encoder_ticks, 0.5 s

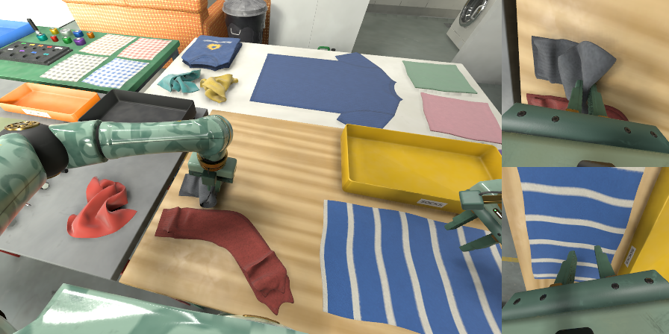R joints 73 82 -79 124 111 -99 -35, 353 -375 982, 0 0 -100, 95 31 0, 33. L joints 71 36 -88 102 99 -107 102, 436 173 889, 1 12 -99, 1 -99 -12, 11. Torso joints 376. Base. Head 10 52. Camera 127 13 1405, 61 11 -79, 17 -99 0
2875,2976,1149,3457,3313,922,1648,33,2853,2456,1050,3207,3178,829,3211,11,376,0,0,2048,2161,2639

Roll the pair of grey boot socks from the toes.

2875,2976,1149,3457,3313,921,1649,33,2771,2585,1170,3242,3176,1023,2990,6,376,0,0,2048,2161,2639
